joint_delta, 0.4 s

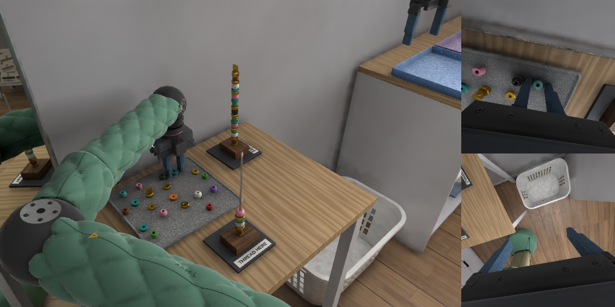R joints -9 122 27 113 -55 90 -146, 594 -441 363, 0 0 -100, 0 -100 0, 110. L joints 95 34 -100 87 94 -83 56, 877 136 20, 0 0 -100, 5 -100 0, 28. Torso joints 484. Base. Camera 106 528 712, 64 -49 -60, -60 -80 1

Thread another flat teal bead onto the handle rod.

L500500500500501498500494 B500500500
